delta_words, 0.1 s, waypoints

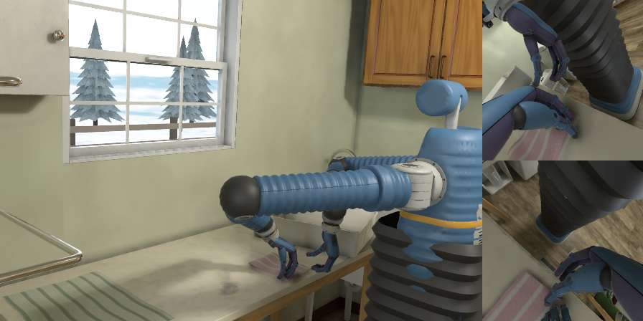R 306 631 1661, -52 71 48, 52 71 -48, 36, tips 15 16 145, 23 67 142, 6 67 143, -11 68 137. L 194 685 1634, 1 100 0, -92 1 -38, 14, tips 15 -27 144, 23 -55 142, 6 -56 142, -11 -56 137. Camera 703, 1 16 99, 100 -5 0

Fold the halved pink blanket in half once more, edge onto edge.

R right 0 tipaway 0 open 1t500500500i500500500m500501500r500500500 L left 2 up 36 near 3 tipright 1 close 1t500500500i500500500m500499500r500500500
